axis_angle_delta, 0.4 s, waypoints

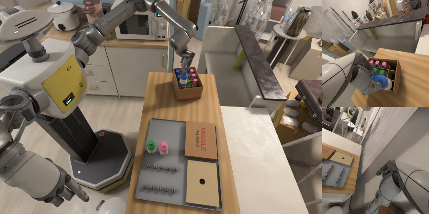R 474 -407 430, 0 0 -100, 98 -20 0, 71, tips 9 -10 133, 17 108 136, 6 47 81, -11 43 72. L 632 358 241, -5 -16 -99, -33 -93 17, 10, tips 16 -33 134, 16 -69 135, 7 -48 67, -11 -47 60. Base. Camera 737 -447 900, -19 59 -78, 95 30 0

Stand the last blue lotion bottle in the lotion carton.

right gripper: 7.2; thumb: 0.0 0.0 0.0; index: 0.0 0.5 -0.1; middle: 0.0 0.0 0.1; ring: 0.0 0.0 0.0
left position: -0.2 -0.2 -8.0; rotation: 0.98 -0.21 -0.01 1.7; gripper: 0.0; thumb: -0.1 -1.4 -0.4; index: 0.2 1.4 -0.4; middle: 0.0 0.0 0.0; ring: 0.0 0.0 0.0
base: 0.0 0.0 0.0
